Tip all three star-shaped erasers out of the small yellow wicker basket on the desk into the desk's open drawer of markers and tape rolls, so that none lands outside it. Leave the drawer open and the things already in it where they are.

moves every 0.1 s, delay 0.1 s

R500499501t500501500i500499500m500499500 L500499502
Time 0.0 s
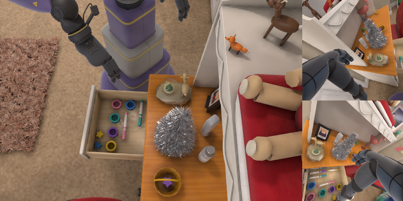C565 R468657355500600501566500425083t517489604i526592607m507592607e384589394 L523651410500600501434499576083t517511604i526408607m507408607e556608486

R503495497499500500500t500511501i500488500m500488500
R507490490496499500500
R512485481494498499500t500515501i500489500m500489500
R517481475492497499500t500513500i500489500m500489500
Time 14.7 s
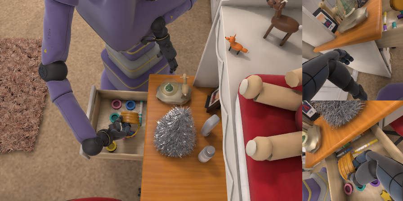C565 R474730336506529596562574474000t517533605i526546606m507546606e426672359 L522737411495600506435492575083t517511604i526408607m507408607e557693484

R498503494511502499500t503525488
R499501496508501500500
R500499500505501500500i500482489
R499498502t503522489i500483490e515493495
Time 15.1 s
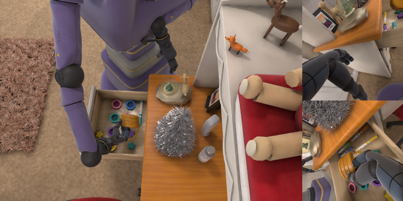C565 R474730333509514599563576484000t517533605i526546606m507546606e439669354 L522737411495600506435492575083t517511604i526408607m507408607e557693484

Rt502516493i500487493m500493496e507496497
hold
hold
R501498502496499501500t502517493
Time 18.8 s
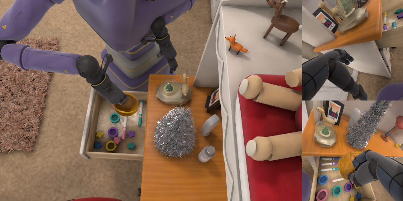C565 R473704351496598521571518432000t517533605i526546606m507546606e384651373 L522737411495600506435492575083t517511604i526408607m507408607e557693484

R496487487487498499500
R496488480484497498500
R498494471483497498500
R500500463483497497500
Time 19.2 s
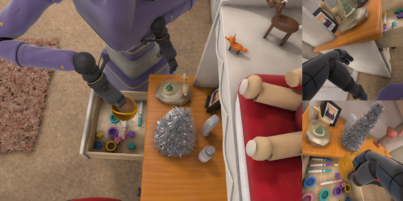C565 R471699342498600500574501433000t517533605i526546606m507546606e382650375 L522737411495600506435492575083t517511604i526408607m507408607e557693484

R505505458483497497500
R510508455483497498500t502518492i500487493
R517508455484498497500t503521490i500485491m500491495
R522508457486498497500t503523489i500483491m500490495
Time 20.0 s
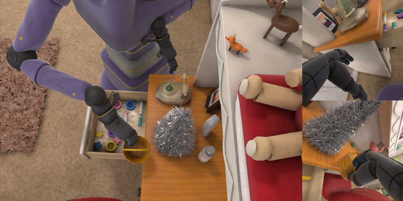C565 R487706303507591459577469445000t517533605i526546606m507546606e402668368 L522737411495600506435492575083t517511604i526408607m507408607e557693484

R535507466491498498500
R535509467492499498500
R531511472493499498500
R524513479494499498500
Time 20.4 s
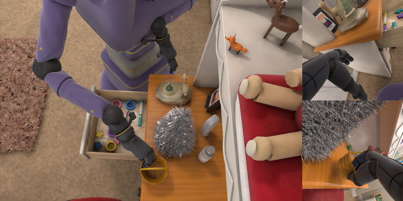C565 R502710287511584447577460451000t517533605i526546606m507546606e421675364 L522737411495600506435492575083t517511604i526408607m507408607e557693484

R515513487496499499500
R509513494
R504510498499500499500
R501507500
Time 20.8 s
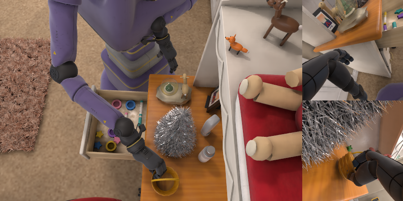C565 R508717281512582444578457454000t517533605i526546606m507546606e429677364 L522737411495600506435492575083t517511604i526408607m507408607e557693484

hold
R500499501
hold
hold
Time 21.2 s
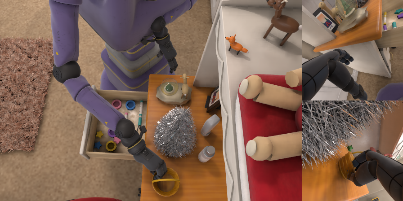C565 R509718281513581443577456454000t517533605i526546606m507546606e430677364 L522737411495600506435492575083t517511604i526408607m507408607e557693484

Rt503519492i500487493m500492496
Rt501507498i500495498m500497499
Rt500499500i500501500m500501500
Rt500497500i500503500m500503500
Rt500495500i500505500m500505500
Rt500491500i500510500m500510500
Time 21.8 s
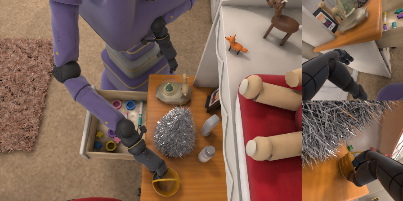C565 R508718281512582443577456454002t517530605i526548607m507548607e430677364 L522737411495600506435492575083t517511604i526408607m507408607e557693484

R500498501t500494501i500508500
Ri500505500m500505500
R500497502t500498500i500502500m500502500
R499491504i500501500m500501500
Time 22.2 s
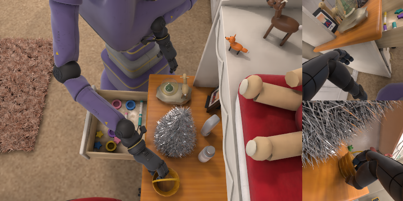C565 R508718281513582443577456454018t517524606i526557607m507557607e430677364 L522737411495600506435492575083t517511604i526408607m507408607e557693484

R498484507t500497500i500503500m500503500
R498476511
R497470514t500494500i500505500m500505500
R493464516t500484500i500516500m500516500
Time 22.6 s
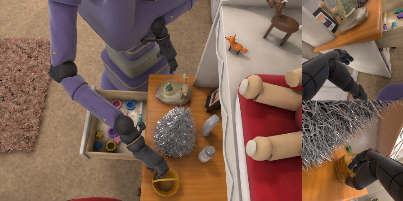C565 R508711284513581443577456454023t517521606i526560607m507560607e424676364 L522737411495600506435492575083t517511604i526408607m507408607e557693484

R488462517t500482500i500518500m500517500
R483468515
R479477511m500506500
R479486507
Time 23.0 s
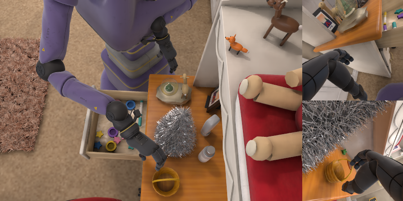C565 R501697290513582443577456454057t517504606i526577607m507577607e413672365 L522737411495600506435492575083t517511604i526408607m507408607e557693484

R483491505i500501500m500501500
R491495503499500500500
R497498502
hold
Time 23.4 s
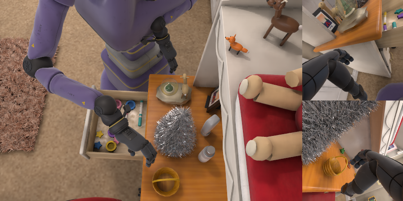C565 R496694292513581443577456454060t517502606i526578607m507578607e408669365 L522737411495600506435492575083t517511604i526408607m507408607e557693484

hold
R500498501
hold
hold
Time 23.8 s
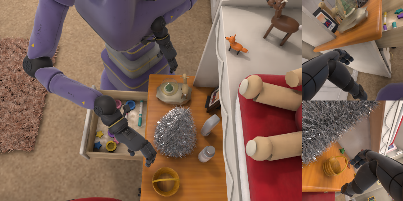C565 R495694292513581443577456454060t517502606i526578607m507578607e408669365 L522737411495600506435492575083t517511604i526408607m507408607e557693484

hold
hold
hold
hold
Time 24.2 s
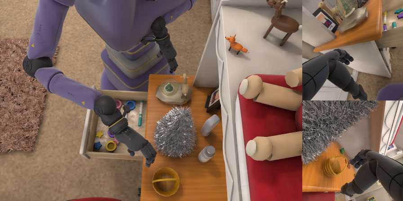C565 R495694292513581443577456454060t517502606i526578607m507578607e408669365 L522737411495600506435492575083t517511604i526408607m507408607e557693484

done
